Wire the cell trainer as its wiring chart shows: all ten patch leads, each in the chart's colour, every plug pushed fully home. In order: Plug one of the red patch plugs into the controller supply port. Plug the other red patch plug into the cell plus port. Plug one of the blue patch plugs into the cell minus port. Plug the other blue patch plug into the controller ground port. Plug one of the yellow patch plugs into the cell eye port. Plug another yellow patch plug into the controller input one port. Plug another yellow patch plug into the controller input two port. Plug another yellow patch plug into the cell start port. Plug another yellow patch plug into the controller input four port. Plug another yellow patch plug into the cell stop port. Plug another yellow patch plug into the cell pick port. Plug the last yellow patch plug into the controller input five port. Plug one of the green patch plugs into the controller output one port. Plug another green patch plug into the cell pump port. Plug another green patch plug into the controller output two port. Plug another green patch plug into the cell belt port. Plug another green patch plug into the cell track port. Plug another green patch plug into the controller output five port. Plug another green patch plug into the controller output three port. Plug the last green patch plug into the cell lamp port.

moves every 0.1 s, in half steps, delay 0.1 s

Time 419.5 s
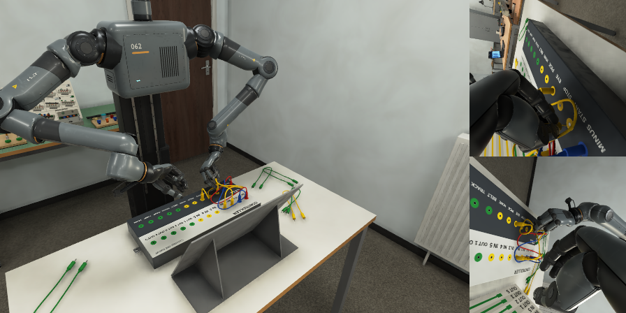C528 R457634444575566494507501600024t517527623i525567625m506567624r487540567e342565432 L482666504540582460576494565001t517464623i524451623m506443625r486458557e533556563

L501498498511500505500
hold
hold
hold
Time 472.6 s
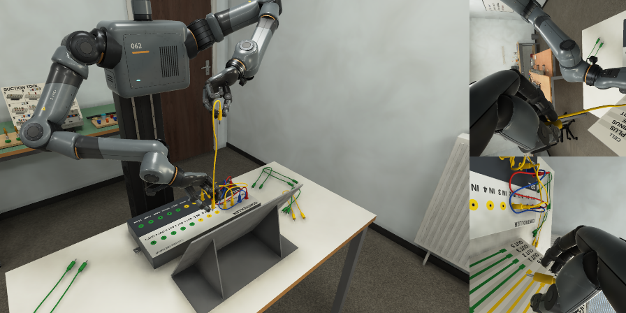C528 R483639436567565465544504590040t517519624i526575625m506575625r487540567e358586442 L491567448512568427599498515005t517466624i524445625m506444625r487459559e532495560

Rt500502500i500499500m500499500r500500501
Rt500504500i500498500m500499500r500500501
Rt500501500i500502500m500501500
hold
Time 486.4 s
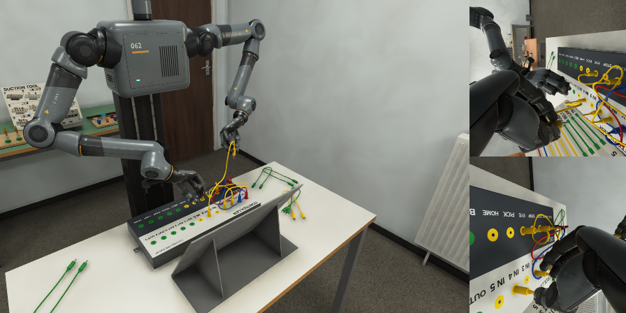C528 R468656467559576475535504593024t517527623i525567625m506567624r487541567e350590455 L501628510523568430595500532005t518466624i524445624m506444625r487458558e520523602

Le488512516
L500500500e487514518
Le484518518
Le484518518
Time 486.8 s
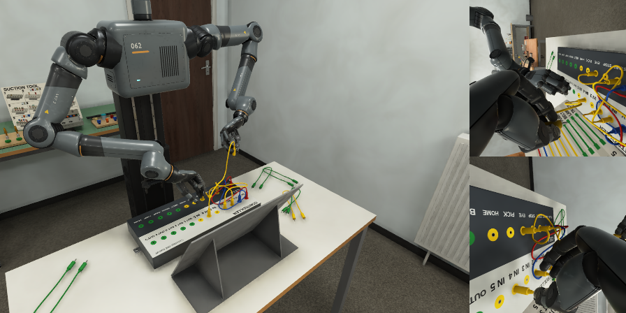C528 R468656467559576475535504593024t517527623i525567625m506567624r487541567e350590455 L501628510524568430595499532005t518466624i524445624m506444625r487458558e518525605

Re500504504 Le484518518
Le482518517
Le482520517
Le483520516
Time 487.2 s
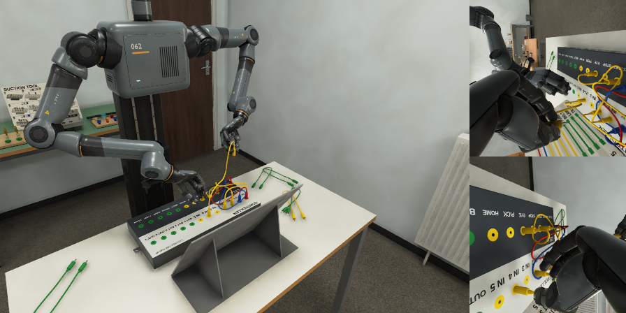C528 R468656467559576475535504593024t517527623i525567625m506567624r487541567e350591456 L501628510524568430595499532005t518466624i524445624m506444625r487458558e514529609

R496488502 L494500501e482520515
R491464504 L486502503502498501500
R487448499501498498500 L476504504502494501500
R482448487500494496500 L468508506504492500500
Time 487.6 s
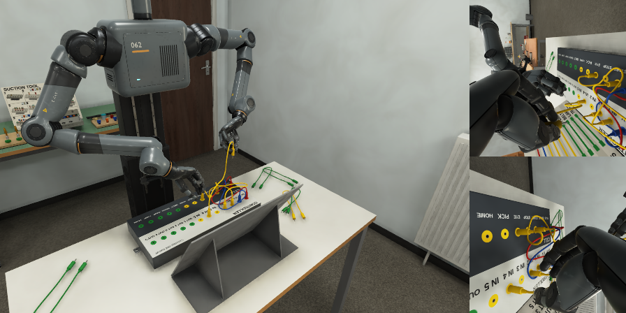C528 R467651468559576475535504594024t517527623i525567625m506567624r487541567e348589456 L499628511524568431595499533005t518466624i524445624m506444625r487458558e510533612

R485450472498492492500e474472465 L463510507504492500500
R486454461498494492500 L464512506504492500500
R488458455500494493500 L464514506504492500500
R492464453501492491500 L465516504506492501500
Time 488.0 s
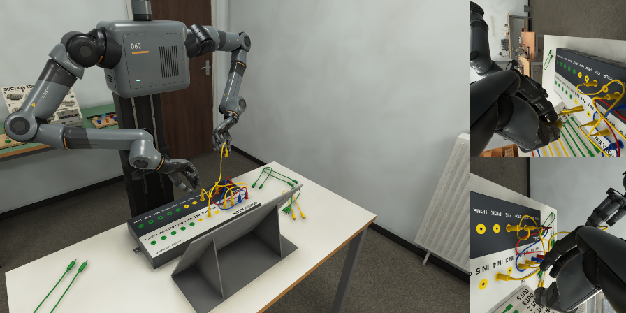C528 R463641461564573477531503595024t517527623i525567625m506567624r487541567e343583449 L492630512528570435592498539005t518466624i524445624m506444625r487458558e505537616

R491470450499492490500 L466518502506492501500
R486476449499492490500m500500501 L466520498504490500500t499493498m500505497
R481486446498486492500 L466522493504490500500
R475500445499478494500 L470524488504490500500
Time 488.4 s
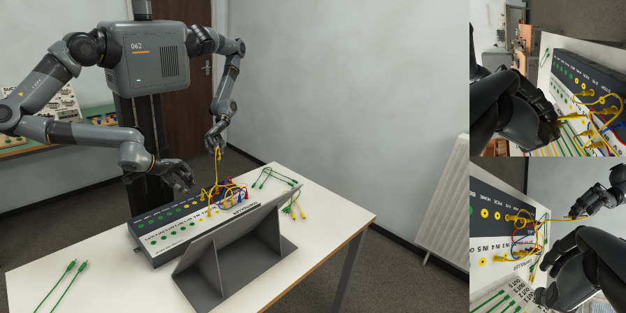C528 R461634450571568481525501597024t517527623i525567625m506567625r487541567e340572439 L484635512533573440589497545004t517466624i524445624m506445625r487458558e499544618

R474508447501474498500 L474528484504488500500
R478516456503474499500 L475528483502488501500
R484520469502480501500 L477528484500490500500t500492498
R489518479500486500500 L478530486500490500500t500493498
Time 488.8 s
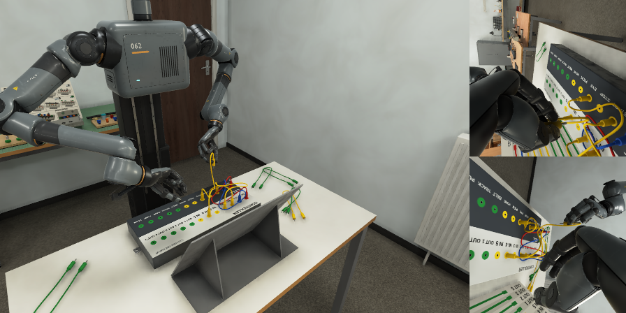C528 R456637440574566494507501600024t517527623i525567625m506567625r487540567e342567434 L478641509537574444585497553004t517466624i524445624m506444624r487458558e491555619

R491512488500490500500 L480530487500488500500
L481532488500488500500
L487536490500490500500m500505498
L494538491500492500500
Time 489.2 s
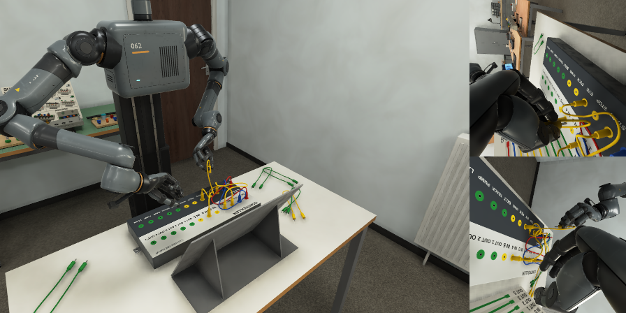C528 R454639438575566499501501600024t517527623i525567625m506567625r487540567e344569433 L474648506542574448580496560004t517466624i524445624m506444624r487458558e480564618

L497538493
L501538491
L505536489
L506536490
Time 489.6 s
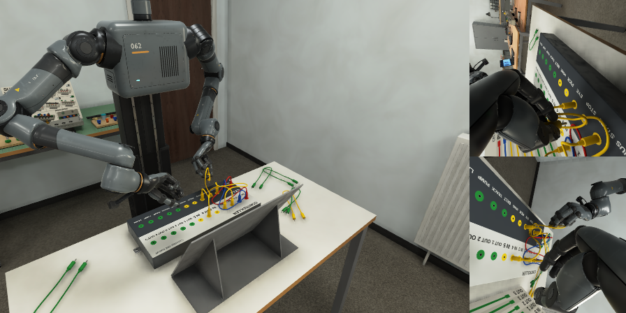C528 R454639438575566499501501600024t517527623i525567625m506567625r487540567e344569433 L474656505544574449579496562005t517466624i524445624m506444625r487458558e474571616

L504534493
L502530497
L502524497
L501518498
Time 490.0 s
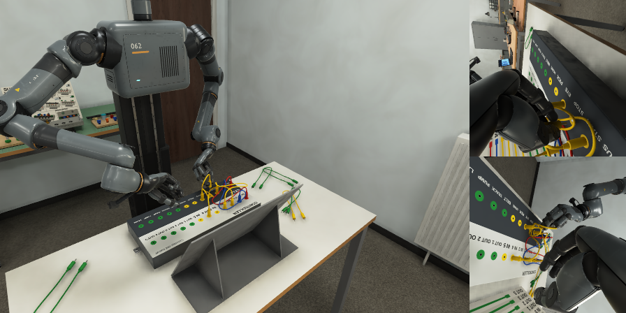C528 R454639438575567498501501600024t517527623i525567625m506567625r487540567e344569433 L475663503544574449579496562005t517466624i524445624m506444625r487458558e473576612

L501514498
hold
hold
hold
